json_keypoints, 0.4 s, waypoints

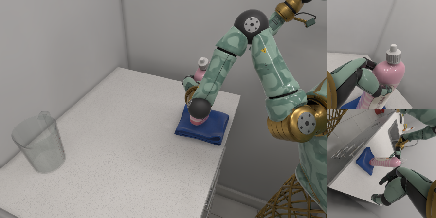R 429 20 261, 54 7 -84, -36 92 -16, 18, tips 13 18 104, 13 60 105, 6 37 62. L 366 249 201, 42 -83 -37, -89 -46 0, 44, tips 12 -16 104, 17 -73 107, 3 -72 105. Camera -196 599 632, 72 -27 -64, -36 -93 -1
{"right": {"points": [363.8, 12.1, 361.8, 436.1, 2.6, 264.5, 422.2, 37.6, 258.3], "thumb": [12.7, 17.8, 104.1], "index": [12.9, 60.5, 105.2], "middle": [5.7, 36.7, 62.0]}, "left": {"points": [315.5, 347.8, 245.2, 338.0, 233.8, 201.4, 394.9, 263.2, 201.1], "thumb": [12.0, -15.8, 104.4], "index": [16.7, -72.7, 107.4], "middle": [2.9, -72.3, 105.4]}}

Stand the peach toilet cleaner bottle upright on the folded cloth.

{"right": {"points": [363.7, 11.0, 361.7, 436.1, 1.3, 264.5, 422.0, 36.8, 258.2], "thumb": [12.2, 18.2, 104.5], "index": [12.8, 60.3, 105.1], "middle": [5.6, 36.7, 62.4]}, "left": {"points": [314.6, 346.8, 242.0, 343.7, 236.2, 198.1, 387.4, 258.7, 197.9], "thumb": [17.4, -54.4, 88.1], "index": [16.3, -52.6, 106.2], "middle": [3.4, -50.4, 100.2]}}
